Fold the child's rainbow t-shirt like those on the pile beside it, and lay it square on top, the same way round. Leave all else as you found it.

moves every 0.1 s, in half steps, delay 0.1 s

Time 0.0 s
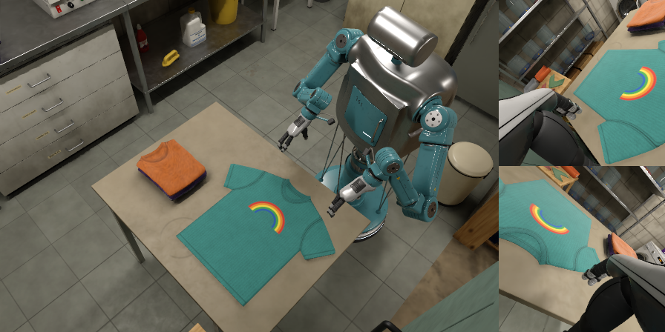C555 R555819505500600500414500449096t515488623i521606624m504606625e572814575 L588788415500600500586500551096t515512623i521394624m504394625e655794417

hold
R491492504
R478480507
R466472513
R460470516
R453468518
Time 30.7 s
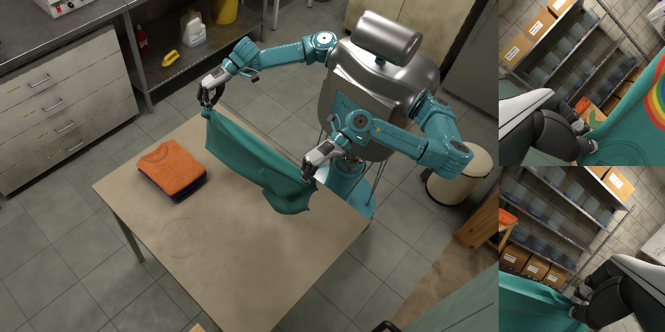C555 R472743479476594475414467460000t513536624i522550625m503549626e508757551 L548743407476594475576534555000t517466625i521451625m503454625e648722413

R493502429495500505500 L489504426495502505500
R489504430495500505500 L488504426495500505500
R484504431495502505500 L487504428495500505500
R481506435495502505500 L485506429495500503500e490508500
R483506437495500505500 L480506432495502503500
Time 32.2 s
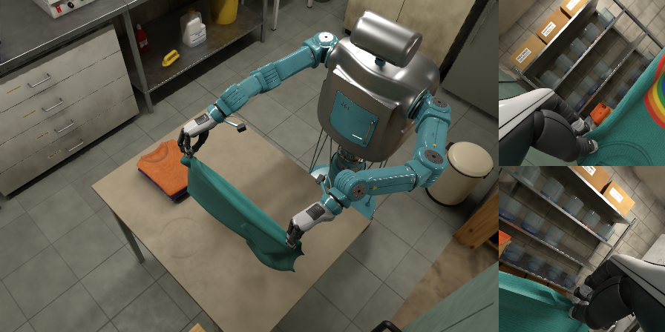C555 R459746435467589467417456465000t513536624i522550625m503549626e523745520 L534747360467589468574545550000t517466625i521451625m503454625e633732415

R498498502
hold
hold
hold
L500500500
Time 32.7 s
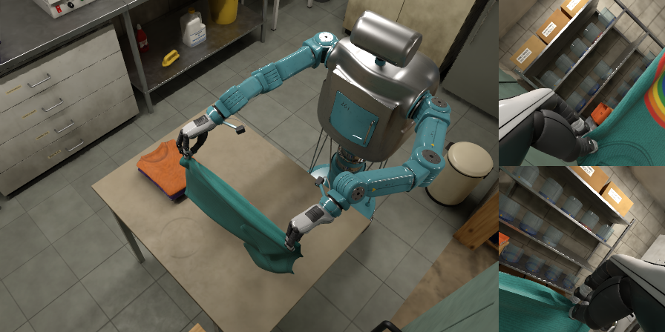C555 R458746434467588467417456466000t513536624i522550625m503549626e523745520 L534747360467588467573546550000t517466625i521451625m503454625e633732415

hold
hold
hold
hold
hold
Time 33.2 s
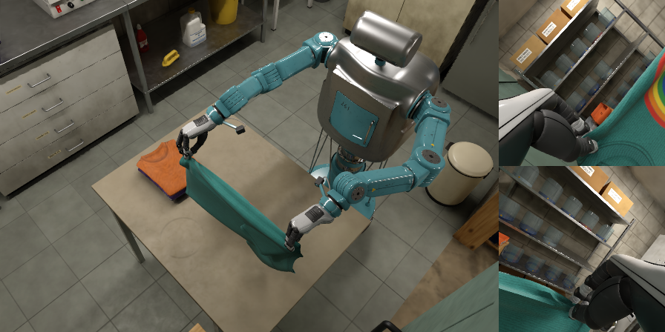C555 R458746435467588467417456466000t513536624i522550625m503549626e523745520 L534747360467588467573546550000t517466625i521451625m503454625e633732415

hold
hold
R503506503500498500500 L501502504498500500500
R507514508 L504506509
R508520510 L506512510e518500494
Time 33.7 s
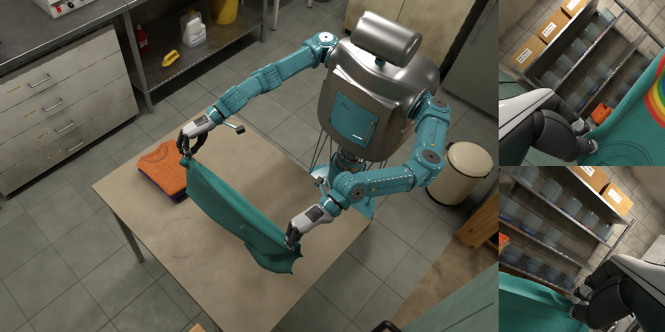C555 R459747435467588467417456465000t513536624i522550625m503549626e521747521 L534747361467588466573546550000t517466625i521451625m503454625e634732414

R510520510 L510516510e520496492
R512520511 L512518511e523502491
R512522513 L514522513
R512524513502500498500e488522520 L514526513502500498500
R514524513 L515522516
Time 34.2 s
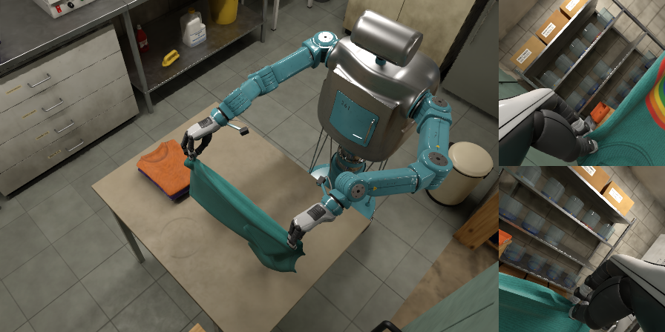C555 R462753438467588467417456465000t513536624i522550625m503549626e519754526 L537752364467588466573546550000t517466625i521451625m503454625e640733412

R519526516 L517524516
R519530518 L517530518
R519530518500500498500 L517534516500500498500
R520530521 L519534518
R522532523502500498500 L522534523502502498500
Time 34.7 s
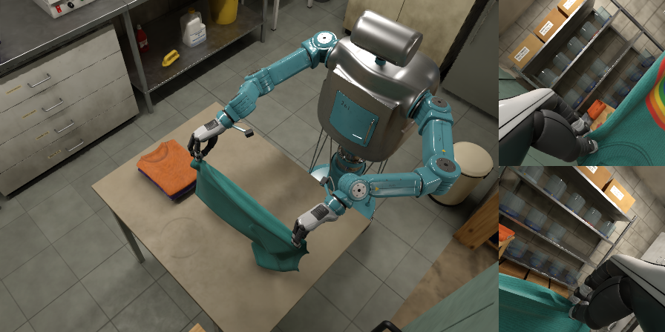C555 R466760442468589467417457465000t513536624i522550625m503549626e516762532 L541760368468589467574545550000t517466625i521451625m503454625e647736409

R521536525 L524536524
R524538524 L524536524502500498500
R525538526502500498500 L525540526
R527538528 L529540529e530512494
R527538528 L529540529500500498500
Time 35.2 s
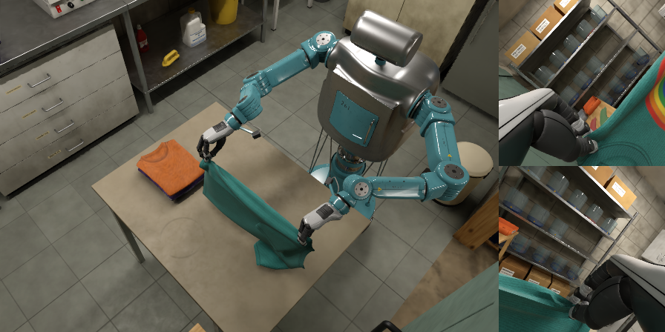C555 R473770449469590469417458464000t513536624i522550625m503549626e515772539 L547770374469589468574544550000t517466625i521451625m503454625e655741407

R529542529500500498500 L530540529
R530544531503500497500e498528536 L532542532502500498500
R530544533 L532542532502500498500
R530544533 L530544533503500497500
R532546533502500498500 L530544533
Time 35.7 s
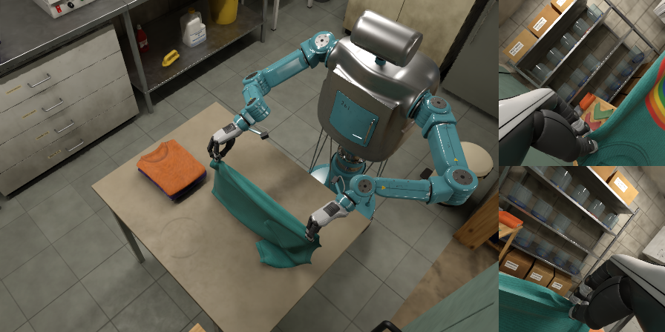C555 R481781457470590469416459464000t513536624i522550625m503549626e515780548 L556781383470590469575543551000t517466625i521451625m503454625e663746407

R531544535503500497500 L532544532
R533544536 L536544534502500498500
R535546536502500498500 L537544535
R535548538502500498500 L537546535503500497500e528512502
R535546538502500498500 L537548537e528512502
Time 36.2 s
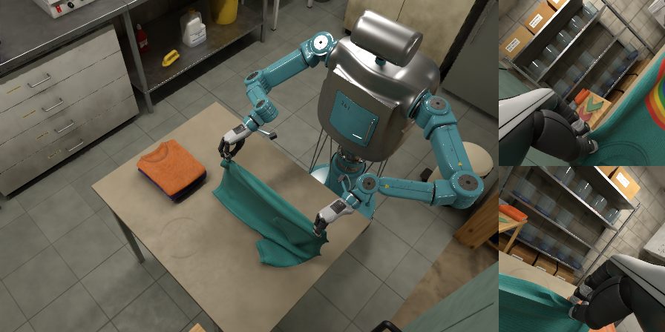C555 R490793466471591471416461463000t513536624i522550625m503549626e518788559 L565792392471591470575541552000t517466625i521451625m503454625e670751407

R535546536502500498500 L537546539
R536544534503500497500e508516537 L537546539502500498500
R536544534e508514539 L537546539503500497500
R537544537502500498500 L537548539
R537546539502500498500 L535546536
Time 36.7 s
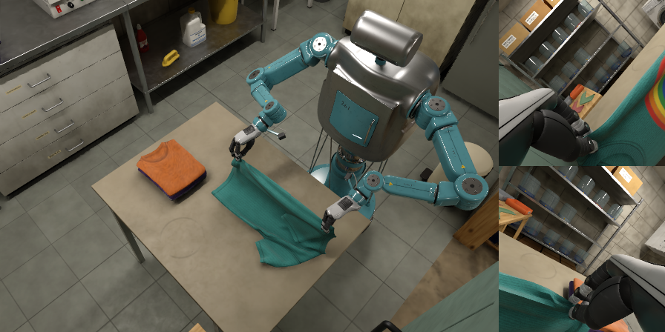C555 R499805476473592472415463462000t513536624i522550625m503549626e520793569 L575805402473592472576538552000t517466625i521451625m503454625e676756408

R535544538502500498500 L534542534502500498500
R533542538502500498500 L536542534503500497500
R533540536503500497500 L535544536
R532540533 L534542534
R530538531502500498500 L532540533502500498500e513514505
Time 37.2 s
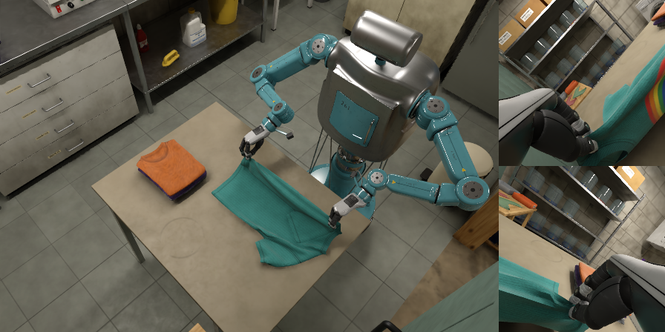C555 R509816486474593474414465462000t513536624i522550625m503549626e525798579 L584816411474593473577537553000t517466625i521451625m503454625e681762410

R530536531502500498500 L532538532e511510505
R530536531 L530534529
R529536529502500498500e511502527 L529532529502502498500
R527532526 L527532524503500497500
R523528525 L524530522
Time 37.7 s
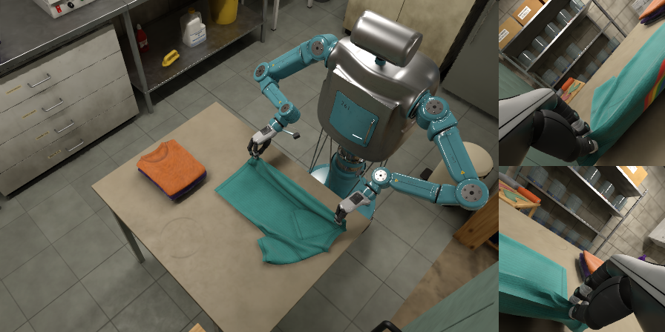C555 R517826493475594475414467461000t513536624i522550625m503549626e528799586 L592826419475593475577535553000t517466625i521451625m503454625e684765411

R522526523502500498500 L518526520
R514516513 L512514513
hold
hold
hold
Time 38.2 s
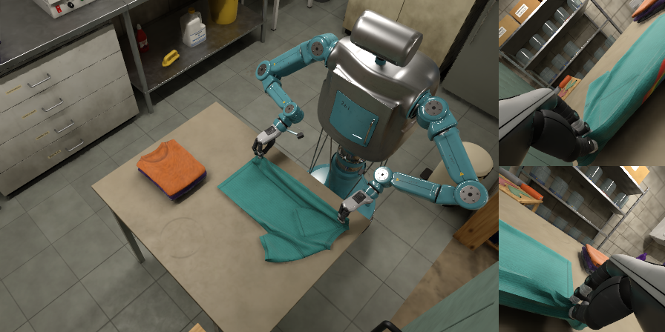C555 R520830497476594476414468461000t513536624i522550625m503549626e530800589 L595830423476594475577534554000t517466625i521451625m503454625e685767412

hold
R505502507500502500500 L505504505502500498500
R510506512 L510510510
R515510516 L515512516
R517510518502500498500 L515512516500500498500
R517512518 L517512516
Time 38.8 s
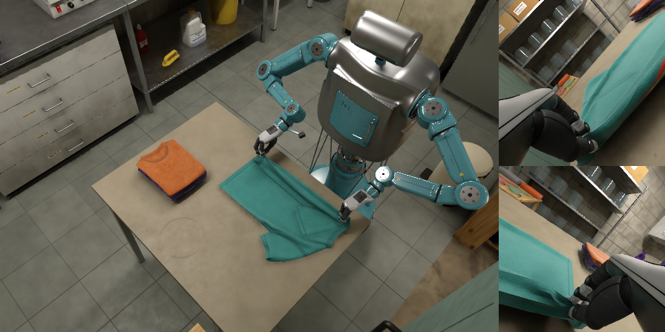C555 R523832500476594476413469461000t513536624i522550625m503549626e532801591 L598832425477594476577533554000t517466625i521451625m503454625e686768413

R513514517 L517512518502502498500
R513514515 L515512516
R515514516502500498500 L513514515502500498500
R514512511 L512514511
R510512508 L510512510
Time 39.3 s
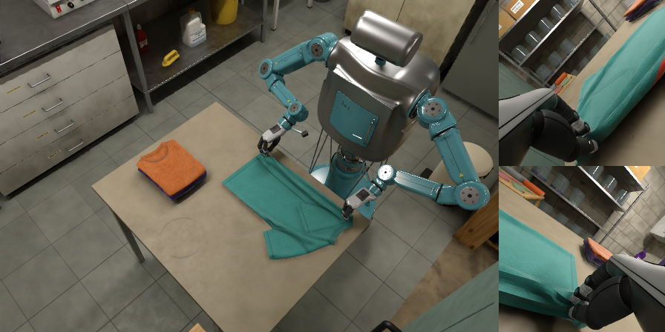C555 R527835504477595478413470461000t513536624i522550625m503549626e534801594 L602835429478595478578531554000t517466625i521451625m503454625e688770414

R507510506500502498500 L508508508500500498500
R505508505 L505504505
Rt506533485 L503502503
hold
hold
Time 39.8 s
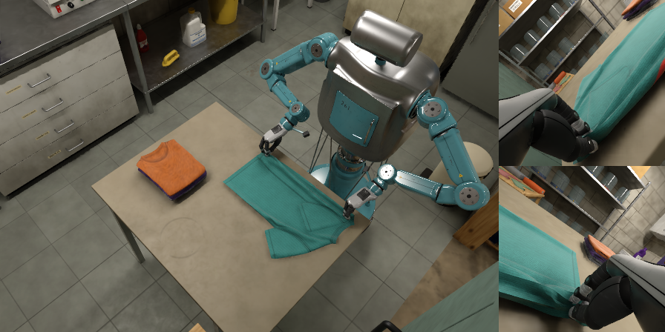C555 R528836505478595478413470461000t513536624i522550625m503549626e535802594 L603837431478595478578530554000t517466625i521451625m503454625e688771414

hold
R502500502t505529487i497483491m502490494 Lt502468486i497518491m501507495
R501498504t503513495i499498498m501503498 L502498502t500485494i499502498m501494499
R503498505t502493500i499514501m501516500 L502496502t498505499i500485501m500484501
R502498502t502485501i500516500m501521501 L503494503t498513499i500480500m502474502
R502496502t502483500i499520499m502518499 Lt498516500i499481500m502480500
R502494502t500489500i500513499m501510499 L502496502t499511500m501489499
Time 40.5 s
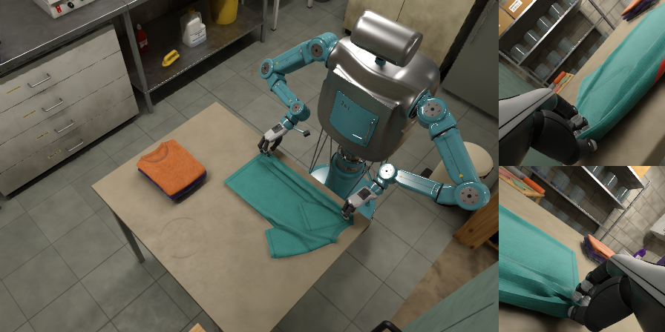C555 R529836506478595478413471461021t515528625i522563626m503566626e535801595 L604836431479595478578530554022t515472624i522436626m503434626e689770414

R503494503t500497500i499506500e492494498 L502496502t500504500i500496500m500498499
Re492494498 L503496503
Lt500499500
Rm500499500
hold
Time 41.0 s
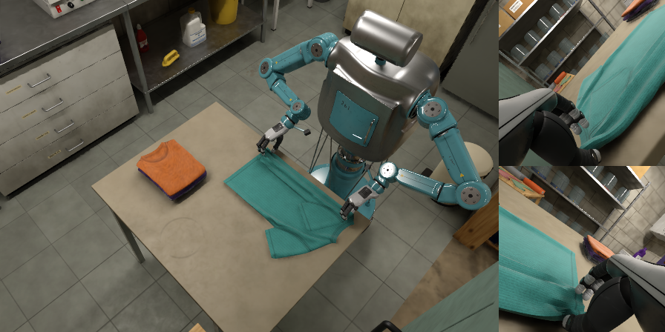C555 R529835506478595478413471461034t515522625i521572625m504572625e534801595 L604835432478595478578530554034t515478624i521429626m504429625e689770414

hold
R502496502508496493500t500495500i500505500m500505501 L500496500508500492500t500506500i500494500m500494500
R503492503515494487500t500492500i500508500m500508501 L502494502516502485500t500508500i500492500m500492500
R503490503518494483500 L502492502518502481500
R503490503518494483500m500504500 L502492502518502481500e490474490
R501490504518492483500 L502492502518502481500e488472487
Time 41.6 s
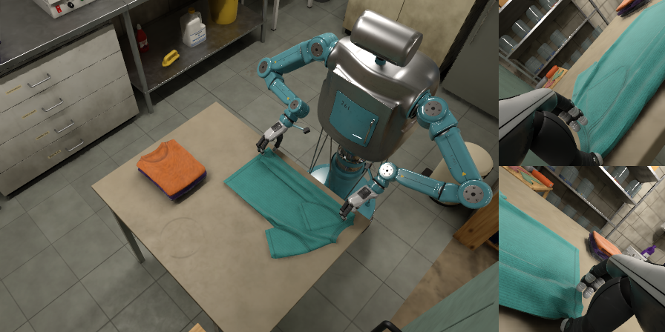C555 R530834507487598487412483456048t515515625i521579625m504578626e531799592 L605834432489599488581516556049t515485624i521421626m504421625e688766413

R501492504518492483500 L501492504518502481500
R503492503518494483500 L502492502517502479500
R502488500516494483500 L500488502516504481500
R497472497510492490500 L497472497
R492456492503492497500 L492454490
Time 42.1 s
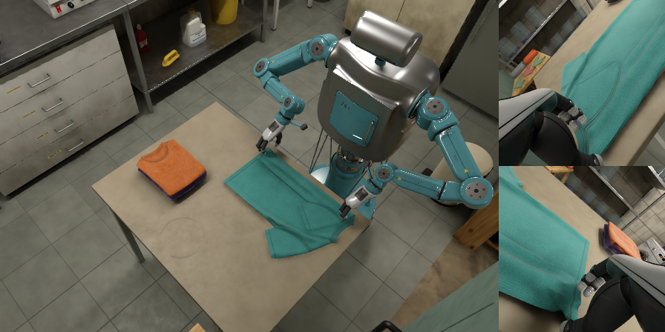C555 R531831508503600502414503449050t515514625i521579625m504579626e526797588 L606831434505600503584494555050t515485624i521421626m504421625e686760411

R487448485500492500500 L486448487500502502500
R482448480500492502500 L481450486
R480450477500492502500 L480450481500502502500
R478452477500490502500e479478475 L478450479
R477452475498490500500e479476475 L476454476498502502500
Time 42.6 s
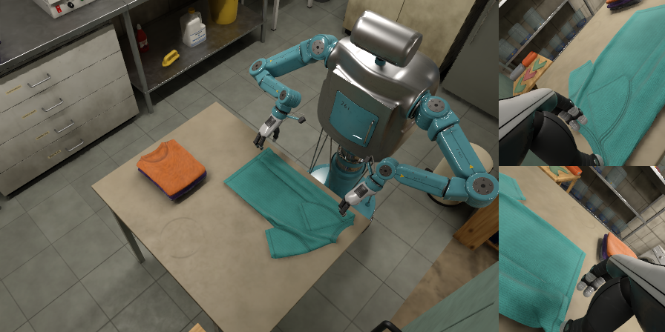C555 R527818504502600502418503443050t515514625i521579625m504579626e521793582 L602818430504600503584495553050t515485624i521421626m504421625e686754410

R475454474498492500500e481478473 L473456476
R473456472500492502500e481480473 L473460474500502502500
R471458471500492502500 L471458471499502504500
R471462471498490502500 L472460469
R470464471498490500500 L470462467
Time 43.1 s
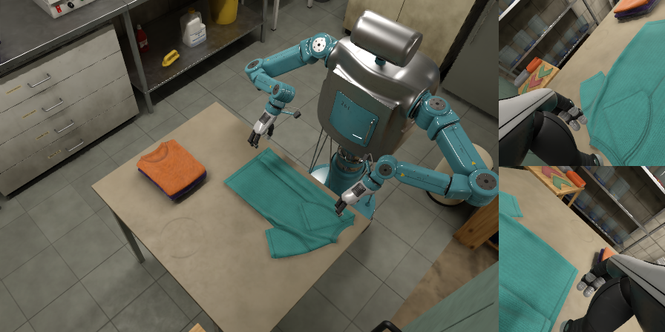C555 R520806497501600501423502436050t515514625i521579625m504579626e516787575 L594807423502600502585497552050t515485624i521421626m504421625e683750409

R468466468500492500500 L468462467498502502500
R467466464500492502500 L466462468497502503500
R465466464498492502500 L468464468e480480496
R466468468498492502500 L470468471500502502500
R480480481 L481480482
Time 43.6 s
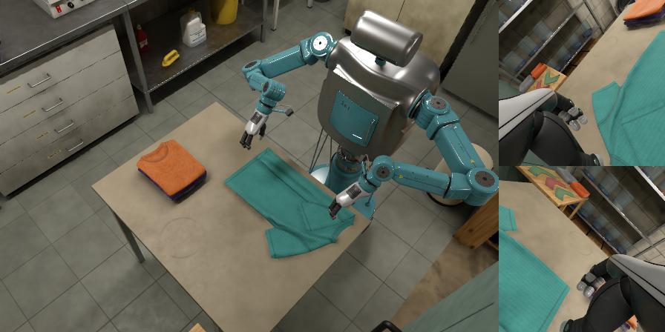C555 R511797488500600501429501430050t515514625i521579625m504579626e514782568 L586797414501600501586499551050t515485624i521421626m504421625e677745408

R493494492
hold
L500500500
hold
R495504497t500507500i500495500m500494500 L490502498500498500500t500494500i500505500m500505500
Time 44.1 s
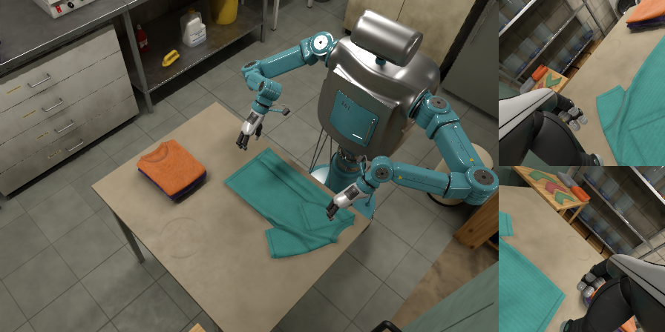C555 R509795486500600500430500429050t515514625i521579625m504579626e513782567 L584795413500600501586499550050t515485624i521421626m504421625e677745408

R488508491i500489500m500489500 L477506493500496500500
R483512484m500494500 L464510488500496500500i500506500
R480514481t500505500i500495500m500494500 L456512484498494500500t500496500i500505499m500504500
R476518478t500505500i500498500 L449514483498494502500t501494499i500505499m500502500
R473522476t500502500i500499500m500498500 L443516481500492502500t500499500i500501500
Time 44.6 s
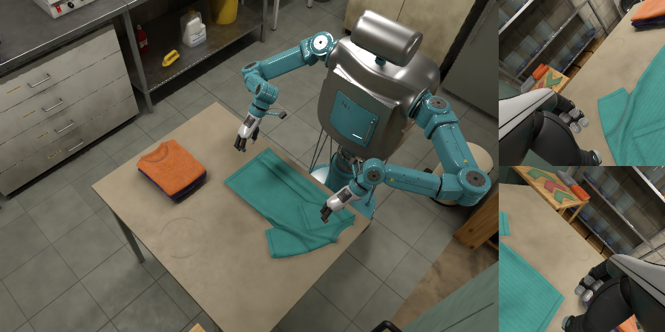C555 R505798483500600501430500429032t515522625i521569625m504570626e514782565 L576797410501600500584499554036t515479624i521428625m504427625e667746407

R471526475t500509498i500493499m500496499 L439520479500492500500t500497500i500503500m500501500
R471530475t500502500i500499500m500500499 L436520476500492500500t501489498i499508499m500504499e436504502
R475534476 L435524478498492502500t500499500i500501500m500501500
R476536476m500502500 L436528482498492502500t500504501i500497501
R478538479 L438534482500492502500m500499501
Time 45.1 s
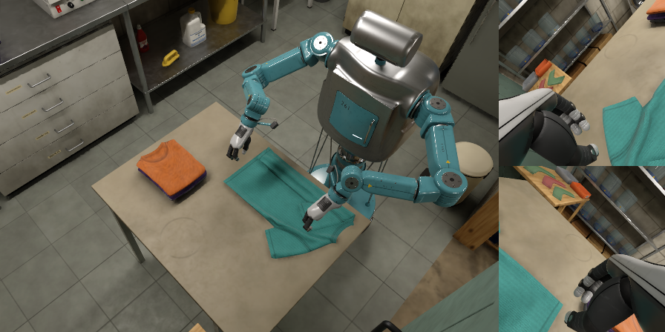C555 R498806477500600501430501429026t515526625i521567625m504568625e515785561 L560803405500600500580500560026t516472623i521433625m504429625e650749408

R480542481t500499500 L438540482500490502500i500497500
R481544484 L441544481498490502500t500501500
R483544486 L444550484498492500500
R486544489 L450552485500492500500
R490544490 L456552486500492502500e449524526
